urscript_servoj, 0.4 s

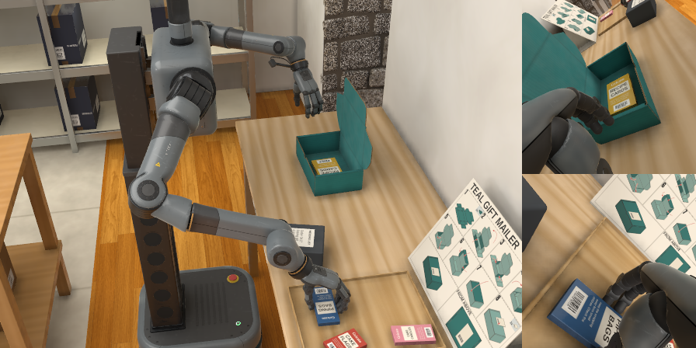R joints -39 54 15 106 54 -35 -5, 358 -585 822, 3 -12 -99, 100 -4 3, 52, tips 14 12 123, 27 80 125, 6 81 124, -16 81 121. L joints 4 71 -15 128 86 -62 -31, 448 232 941, 0 1 -100, -36 93 1, 72, tips 17 -2 124, 28 -91 125, 6 -91 125, -17 -91 121. Torso joints 701. Base. Camera 93 -1681 2021, 8 81 -57, 99 -12 -3
servoj([-0.6763, 0.9473, 0.2595, 1.8477, 0.9457, -0.6108, -0.0844]) # right
rq_move(117) # right
set_thumb([0.014, 0.012, 0.123]) # right
set_index([0.027, 0.080, 0.125]) # right
set_middle([0.006, 0.081, 0.124]) # right
set_ring([-0.016, 0.081, 0.121]) # right
servoj([0.0771, 1.2316, -0.2582, 2.2278, 1.5051, -1.0830, -0.5456]) # left
rq_move(64) # left
set_thumb([0.017, -0.002, 0.124]) # left
set_index([0.028, -0.091, 0.125]) # left
set_middle([0.006, -0.091, 0.125]) # left
set_ring([-0.017, -0.091, 0.121]) # left
set_torso([0.701])
set_base([0.000, 0.000, 0.0000])

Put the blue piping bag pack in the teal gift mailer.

servoj([-0.6640, 0.9368, 0.2446, 1.8254, 0.9555, -0.5807, -0.1051]) # right
rq_move(159) # right
set_thumb([0.018, 0.034, 0.120]) # right
set_index([0.025, 0.070, 0.124]) # right
set_middle([0.006, 0.074, 0.123]) # right
set_ring([-0.015, 0.074, 0.121]) # right
servoj([0.0897, 1.2280, -0.2670, 2.2254, 1.5007, -1.0879, -0.5383]) # left
set_base([0.000, 0.000, 0.0010])
